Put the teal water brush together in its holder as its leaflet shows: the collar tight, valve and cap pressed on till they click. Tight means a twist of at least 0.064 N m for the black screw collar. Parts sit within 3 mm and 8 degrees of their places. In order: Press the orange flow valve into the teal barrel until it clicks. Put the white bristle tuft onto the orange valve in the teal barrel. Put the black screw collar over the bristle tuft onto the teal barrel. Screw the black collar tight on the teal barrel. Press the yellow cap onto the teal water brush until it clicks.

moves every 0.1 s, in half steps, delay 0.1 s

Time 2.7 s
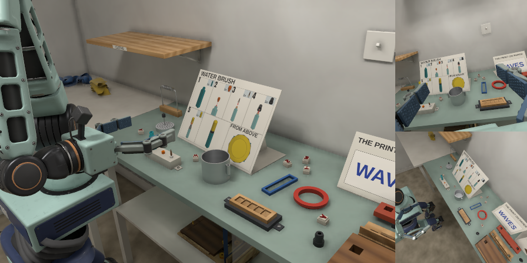C525 R465581418568508573573496432138e410498407

hold
B495500500
B482500500
B469500500
B464500500
B470500500
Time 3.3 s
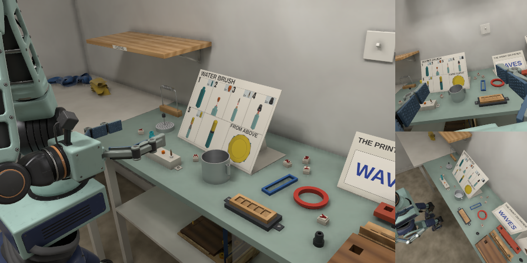C525 R459581412568508573573496432138e405498402

B486500500
hold
hold
hold
hold
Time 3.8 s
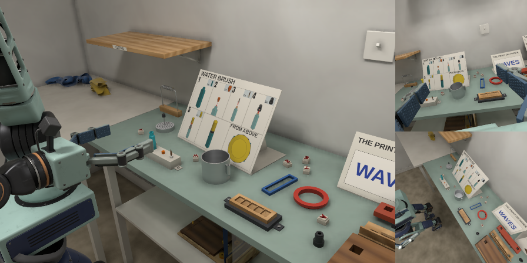C525 R455581408568508573573496432138e400498397

hold
R519520505494498506460
R542540509486496514460
R558556517481494518460
R566566522475492521460
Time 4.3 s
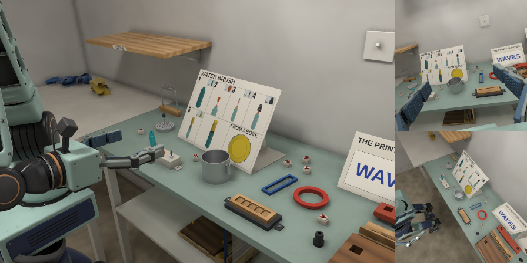C525 R461586409566517573575496434124e402498397

R575572529471492526460
R578574537469494527460
R576568549470494525460
R573562558470494523460
R567556569472496520471
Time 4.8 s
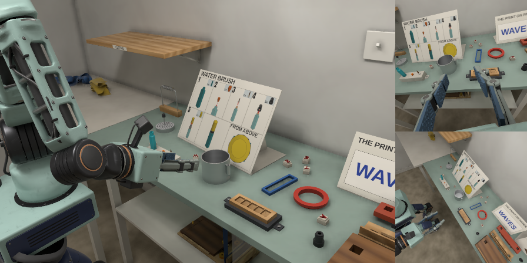C525 R482605420552549570581498442053e410497402

R559548577472498518500
R550540584477500517500
R542534590480502514500e514498526
R533530601481504512500
R524524609483504511500
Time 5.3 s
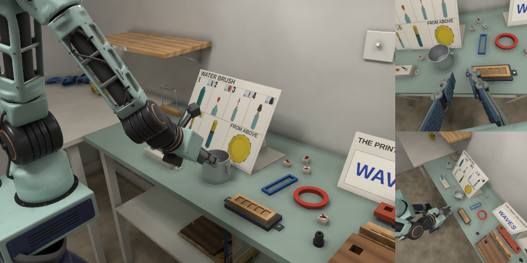C525 R496617443541570559583499444031e417497409

R511520617487506508500
R501516620489508507500
R488512621492510505500
R482508615494512504500
R476504589497510503500
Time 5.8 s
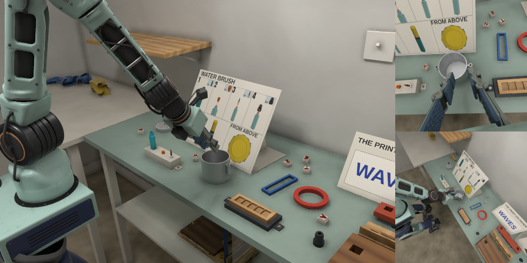C525 R497622476539579548578499438031e422498418

R477502564500508500500
R480500550500506500500
R480500550500506500500
R481502546500506500500
R480502537500506500500
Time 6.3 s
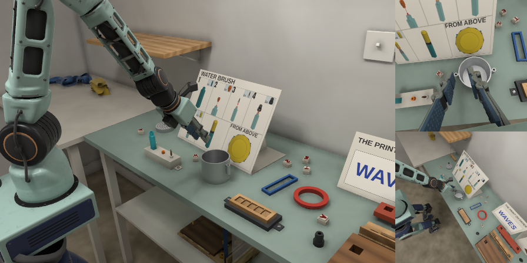C525 R491623493541580544574499433031e421497428

R483500528500506500500
R482500525500506500500
R482500525500506500500
R480502525500504500500
R480502525500504500500
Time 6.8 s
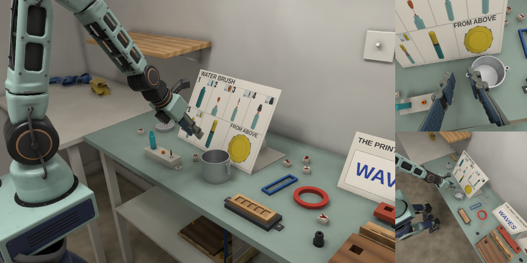C525 R486623501543580542570499429031e416497437

R482502525500504500500
R480502525500506500500
R479500522500506500500
R475500523498504499500
R476502519498506499500
